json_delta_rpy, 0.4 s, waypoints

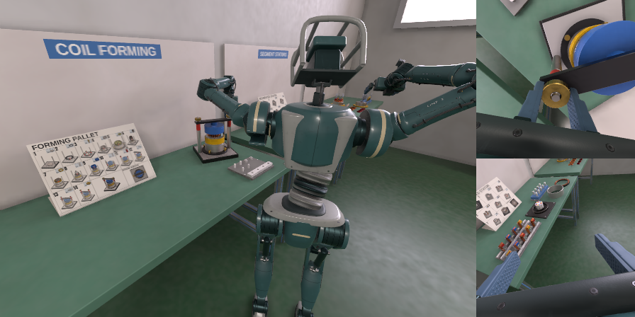R 403 -321 444, 89 0 -47, 1 -100 0, 110. L 493 460 244, 0 -1 -100, -14 99 -1, 35. Base. Camera -817 103 599, 88 20 -43, 23 -97 2

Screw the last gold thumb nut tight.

{"right": {"position": {"x": -0.4, "y": -0.4, "z": -0.3}, "rotation": {"roll": -0.1, "pitch": 0.1, "yaw": 0.0}}, "left": {"position": {"x": -1.1, "y": 0.1, "z": 0.2}, "rotation": {"roll": -0.6, "pitch": -0.2, "yaw": 1.4}, "grip": 0.45}}
